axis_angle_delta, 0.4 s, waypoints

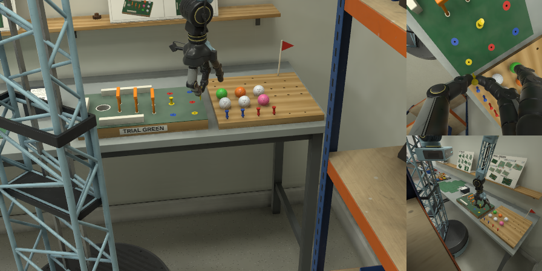R 460 -160 111, 10 6 -99, 99 7 11, 3, tips 0 -14 175, 30 94 176, 0 12 177, -30 95 176. Base. Camera -860 -1033 832, 73 48 -50, 53 -85 -3

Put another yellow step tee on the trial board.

position: -1.1 1.5 -2.2; rotation: 0.83 0.56 0.00 0.5; gripper: 0.0; thumb: 0.0 0.7 -0.3; index: 0.0 0.0 0.0; middle: 0.0 -1.2 -0.5; ring: 0.0 0.0 0.0
base: 0.0 0.0 0.0
